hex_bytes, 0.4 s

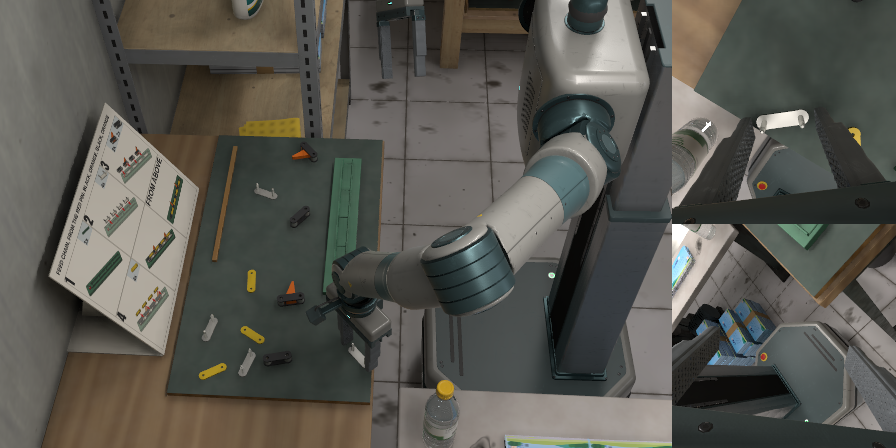R 110 1361 1481, 5 73 -68, -48 61 63, 128. L 0 1461 828, 0 100 0, -62 0 79, 62. Base. Camera 1496, -2 79 61, 100 3 0

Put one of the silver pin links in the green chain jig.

8008008008008008000007FA7FC807800800800945800800800
